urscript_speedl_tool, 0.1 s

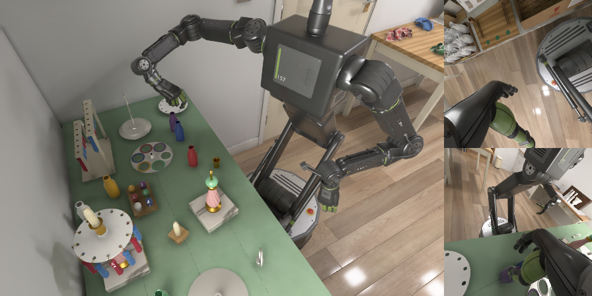R -215 732 964, 5 99 10, 95 -1 -30, 38, tips 15 20 124, 24 74 125, 6 73 125, -10 40 67, -21 39 60. L 438 931 618, 60 62 50, 31 -76 58, 96, tips 15 12 123, 21 -106 124, 4 -106 125, -13 -107 122, -28 -104 102. Base. Camera 1630, -1 73 69, 100 1 0

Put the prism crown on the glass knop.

speedl(in_tool([0.198, -0.109, 0.094, 0.09, 0.07, -0.66]), a=5) # right
rq_move(154) # right
set_thumb([0.000, 0.000, 0.000]) # right
set_index([0.000, 0.000, 0.000]) # right
set_middle([0.000, 0.000, 0.000]) # right
set_ring([0.000, 0.000, 0.000]) # right
set_little([0.000, 0.000, 0.000]) # right
speedl(in_tool([0.000, 0.000, 0.000, 0.00, 0.00, 0.00]), a=5) # left
rq_move(0) # left
set_thumb([0.000, 0.000, 0.000]) # left
set_index([0.000, 0.000, 0.000]) # left
set_middle([0.000, 0.000, 0.000]) # left
set_ring([0.000, 0.000, 0.000]) # left
set_little([0.000, 0.000, 0.000]) # left
set_base([0.000, 0.000, 0.00])
